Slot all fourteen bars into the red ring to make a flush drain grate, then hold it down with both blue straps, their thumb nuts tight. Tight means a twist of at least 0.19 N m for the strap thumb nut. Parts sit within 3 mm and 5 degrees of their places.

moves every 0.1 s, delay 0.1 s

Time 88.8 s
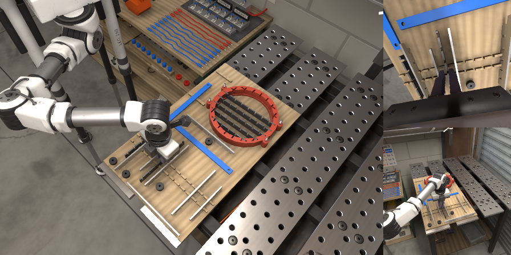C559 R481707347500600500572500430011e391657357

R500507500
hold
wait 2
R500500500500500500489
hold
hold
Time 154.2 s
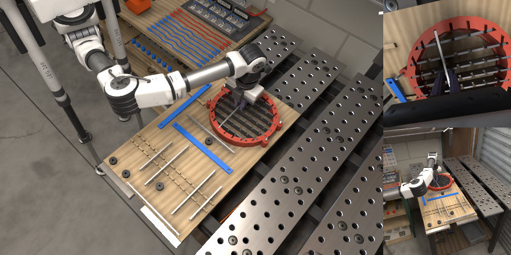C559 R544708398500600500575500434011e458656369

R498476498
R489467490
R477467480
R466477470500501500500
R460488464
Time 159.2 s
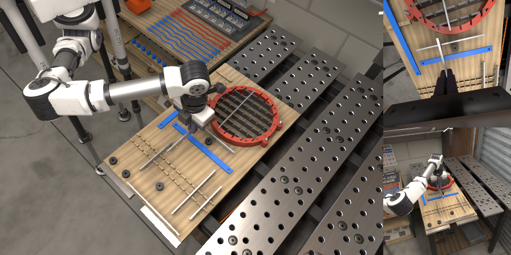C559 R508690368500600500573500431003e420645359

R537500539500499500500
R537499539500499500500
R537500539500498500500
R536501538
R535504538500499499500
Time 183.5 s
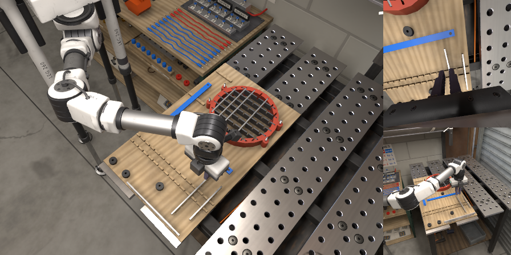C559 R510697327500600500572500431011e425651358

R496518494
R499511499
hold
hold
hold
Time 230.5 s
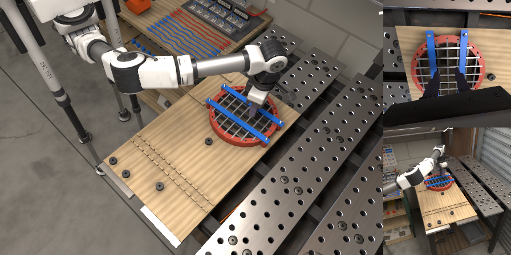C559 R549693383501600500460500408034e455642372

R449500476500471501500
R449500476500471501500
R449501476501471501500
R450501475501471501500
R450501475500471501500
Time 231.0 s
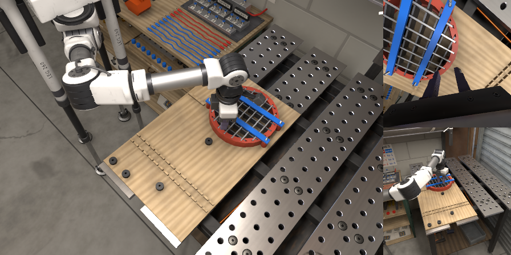C559 R522693370501600500511500401034e429643361

R449500476500471501500
R449500476500471500500
R450500476501471500500
R450500476501471501500
R450500476500471501500
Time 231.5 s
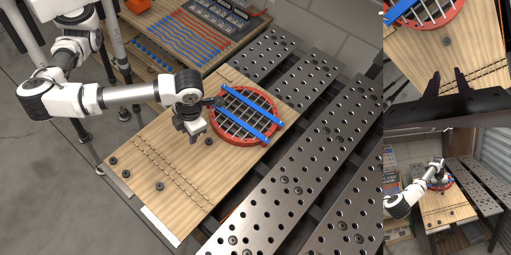C559 R496693357501600500560500420034e403648358

R450500476500471501500
R450500476500472501500
R450501476500472501500e457500512
R450503476500471501500e458500514
R451506477500471501500e461508513
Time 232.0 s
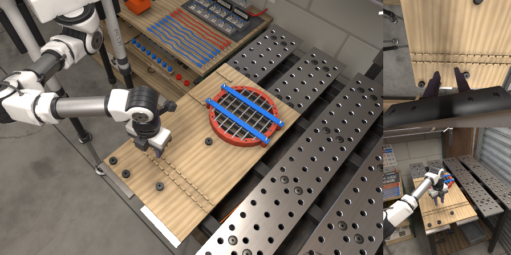C559 R470694344500600500592499460034e379651362

R459516481501475500500
R469526485501481500500
R483528492500489501500
R494522497
R499512500
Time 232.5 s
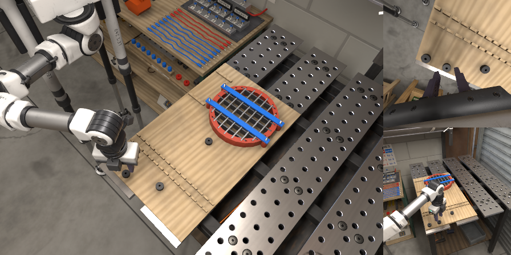C559 R454704336500600500600500493034e369660365

R500504500500500500500
hold
hold
hold
R501504500
R501508499
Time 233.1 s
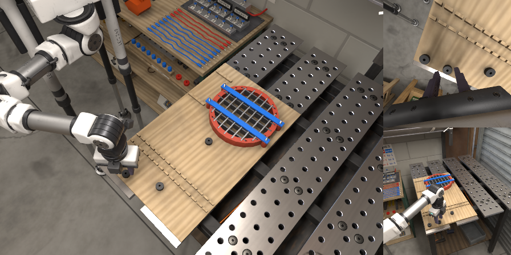C559 R454706336500600500600500493034e368660365

R500511499
R500512499
R500510500
R500507500
hold
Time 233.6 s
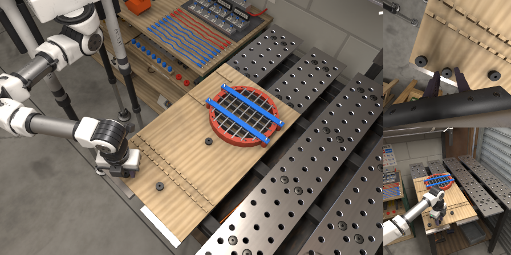C559 R454711335500600500600500494034e368663365

hold
hold
R500500500500500500466
hold
hold
hold
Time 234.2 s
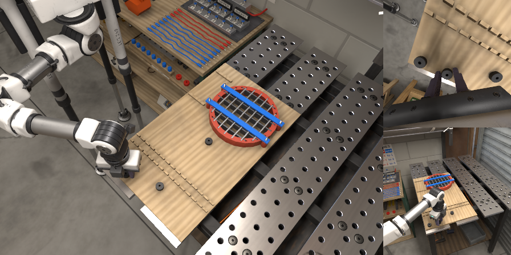C559 R454712335500600500600500493023e368663365

hold
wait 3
R500489500
R501477501
R503463503500498500500
R507456507500494500500e507464504
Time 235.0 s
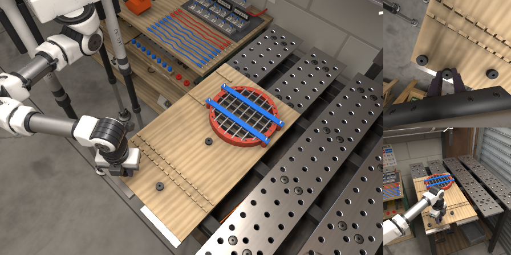C559 R454705336500600500600500494023e369659365

R518461518500486500500e513464502
R529473529500478500500e520479496
R536487536500473500500e526494490
R538495537501473500500e529497489
R539499538501473500500e532500488
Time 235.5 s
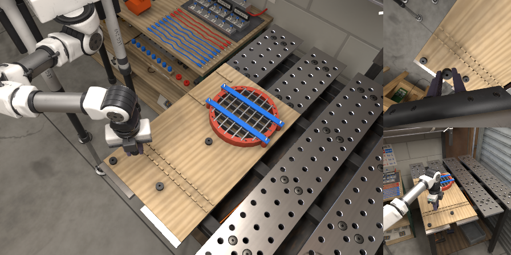C559 R467691349500600500596500527023e380648363

R539500538500473500500
R539500538500473500500
R539500538500473500500
R539500539500473500500
R539500539500474500500
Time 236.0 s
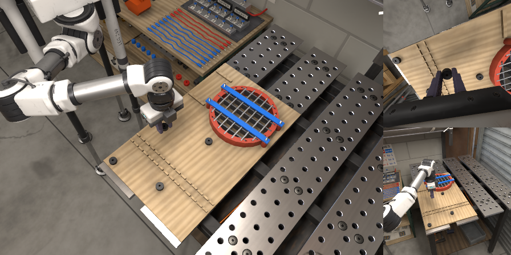C559 R487690369500600500572501570023e401648358

R539500538501474499500
R539500538501473499500
R539501538500473500500
R539502538500474500500
R536506536500475500500
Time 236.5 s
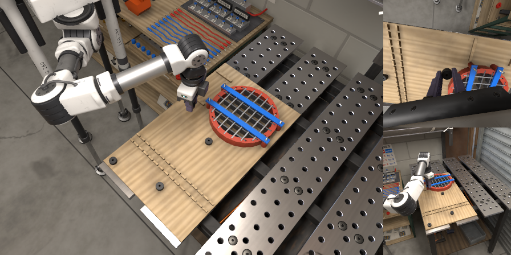C559 R507691390500600500530500595023e426649358

R532510531500477499500
R521514521500482499500
R510515510500488500500
R502510503
hold
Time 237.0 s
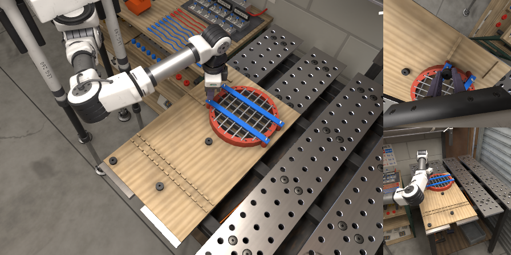C559 R518697401500600500498500600023e438653361

R500500500
hold
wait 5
R500501499
R500502499
R500505499
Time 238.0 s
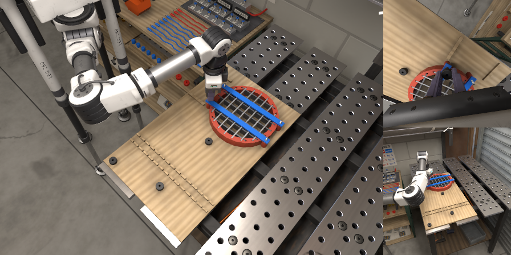C559 R518697401500600500498500600023e438653360

R500507500
R500508500
R500507500
R500507500
R500506500
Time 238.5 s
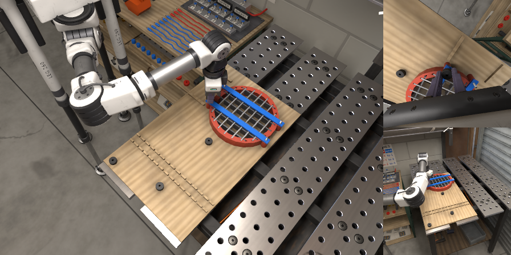C559 R518701401500600500498500600023e438655360

hold
hold
R500501500500523500500
R500501500500546500500
R500501500500557499500
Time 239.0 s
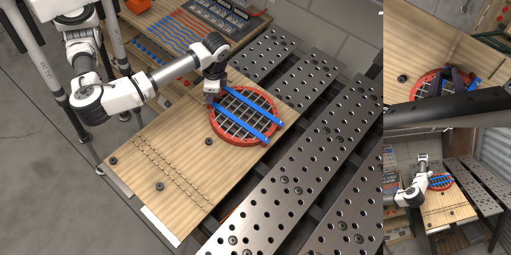C559 R519702401500600500530500595023e438653360

R500501500500558499500e495483503
R499501500500558500500
R500501500500558500500
R500501501500558499500
R500501501500558499500
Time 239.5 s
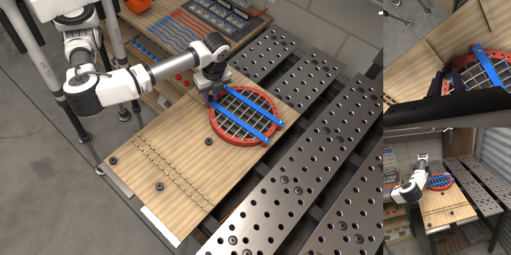C559 R518702401500600500598500521023e436645362

R500501501500557499500e499497501
R500501501500557499500
R500501501500558499500e501504499
R501501501500558499500e501505498
R501501501500558499500
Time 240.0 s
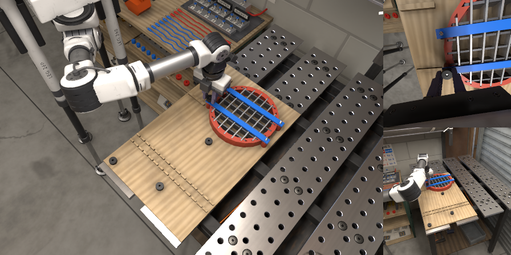C559 R518702401500600500568500426023e436644362

R501501500500558499500e500501500
R501501500499558499500e501502500
R501501500499558499500e499499500
R501501500499558499500e501501500
R501501500500558500500
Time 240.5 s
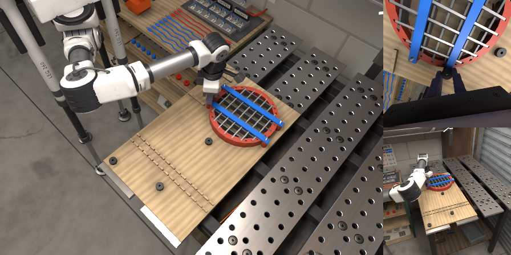C559 R518702401500600500470500405023e436644362

R501501500500558500500e501500500
R501501499499558500500e501501500
R501501499499558500500
R501501499499558499500e500501500
R501501499499558499500e500502499
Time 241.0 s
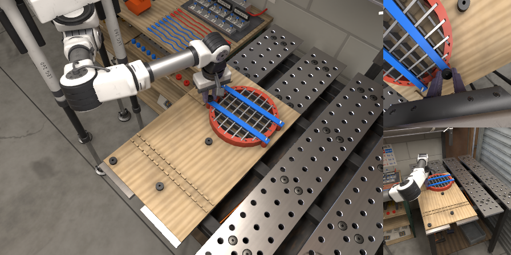C559 R518702401500600500402500479023e436643363

R501501499500558500500
R500501499500558500500e499498500
R500501499500554500500e500502499
R500501499500535500500
hold
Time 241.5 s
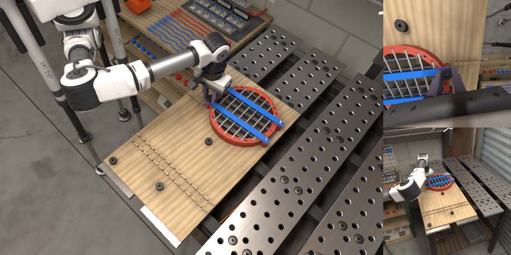C559 R519702401500600500424500565023e436642363

hold
hold
R500501499500496500510
R500501499500490500500
R500501499499471500500
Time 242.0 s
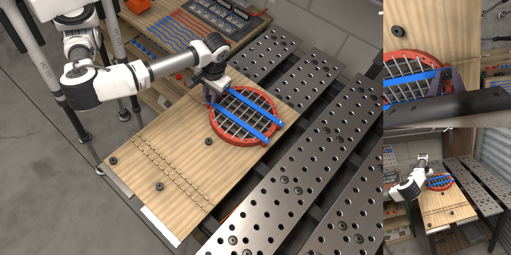C559 R518702401500600501421500562031e436643363

R500500500500452500500
R500499501500442500500e503518495
R500500500500440500500
R500500500500440500500
R500500500500440500500
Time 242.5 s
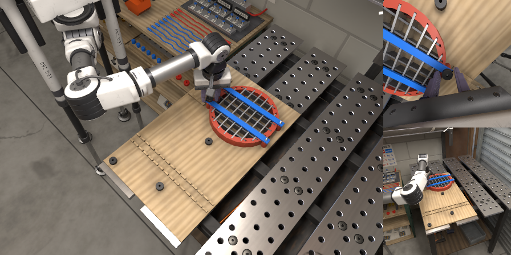C559 R518702401500600500405500469033e437651361

R500500500500440500500
R500500500500441500500
R500500500500441500500e504516498
R500500500500440500500
R500501500500440500500
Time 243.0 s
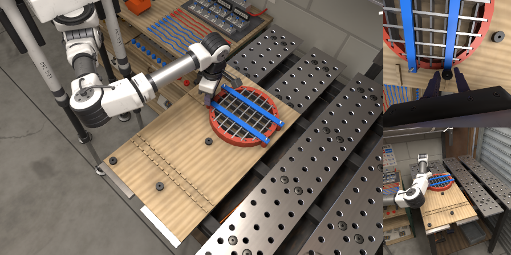C559 R518702401500600501483501401033e438658359

R500500500500440500500e500495501
R500500500499440500500
R500500500499441500500
R500501500500441501500e501502500
R500500499500440501500e499494501
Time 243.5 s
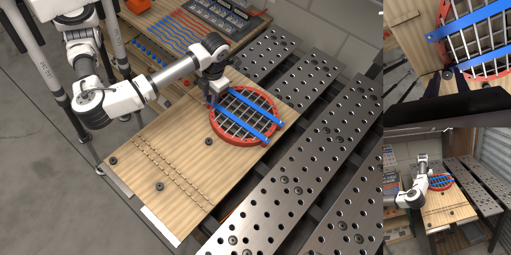C559 R518702401500600500579500438033e439658360

R500499500500440500500
R500500500500440500500
R500501500500440501500e500499500
R500500500500440501500e499493501
R500499500500441500500
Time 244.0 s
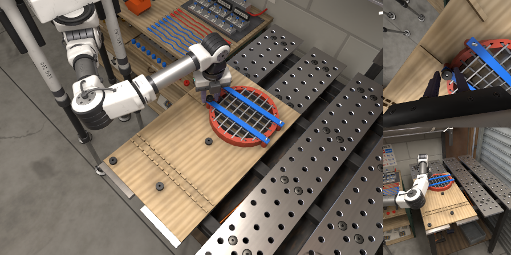C559 R518702401500600500591500541033e438657360

R500500500500441500500
R500501500500440501500e501496501
R500500500500440501500
R500499500500440500500
R500500500500444500500
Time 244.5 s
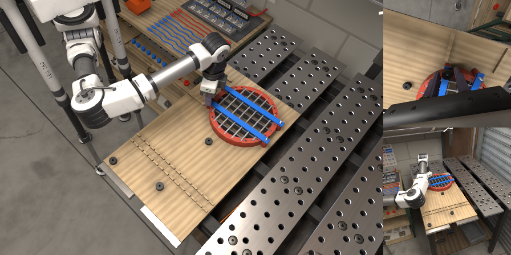C559 R518702401500600500507500600033e438659359

R500501500500464500500
hold
R500500500500498500500
hold
hold
R500500500500504500467
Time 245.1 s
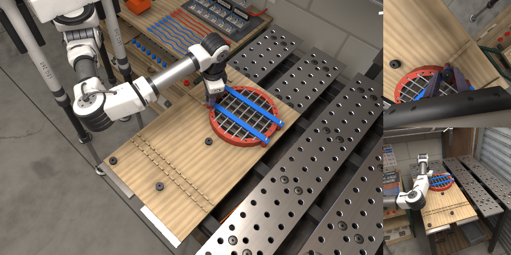C559 R518702401500600500475500597033e439660359

R500500500500510500500
R500500500500529500500
R500500500500548500500
R500500500500558500500
R500500500500559500500
